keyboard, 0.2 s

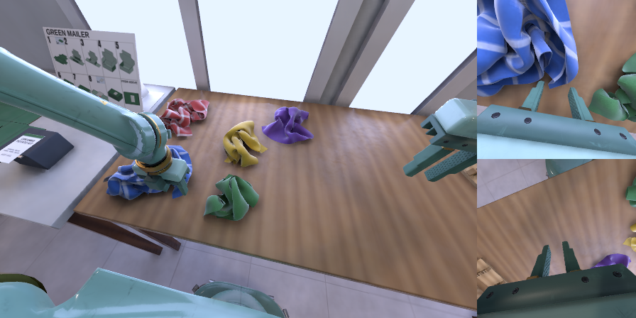R 329 238 159, 0 100 0, -95 0 31, 24. L -181 413 215, 0 100 0, 98 0 -20, 48. Base. Head 12 52. Camera 451, 0 79 62, 100 0 0

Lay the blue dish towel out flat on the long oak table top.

L> a1 f12
